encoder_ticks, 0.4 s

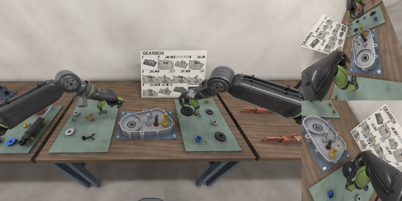R joints 86 52 -83 110 74 -70 31, 483 -172 126, -13 -9 -99, 86 48 -15, 31, tips 16 16 110, 15 78 111, 6 45 63, -10 43 56, -22 42 51. L joints 70 55 -66 103 90 -64 -16, 488 180 120, 0 0 -100, -51 86 0, 29, tips 16 -16 107, 16 -77 108, 6 -43 74, -10 -40 66, -21 -39 59. Torso joints 340. Base. Head 0 43. Camera 105 0 546, 73 0 -68, 0 -100 0
3021,2636,1102,3300,2888,1254,2395,31,16,16,110,15,78,111,6,45,63,-10,43,56,-22,42,51,2843,2675,1298,3226,3071,1324,1869,29,16,-16,107,16,-77,108,6,-43,74,-10,-40,66,-21,-39,59,340,0,0,2048,2048,2538

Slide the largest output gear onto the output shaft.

3025,2551,1097,3304,2822,1202,2561,16,16,20,110,16,74,110,6,45,63,-11,44,55,-22,42,51,2844,2675,1298,3226,3071,1324,1869,29,16,-16,107,16,-77,108,6,-43,75,-10,-40,66,-21,-39,59,340,0,0,2048,2049,2538
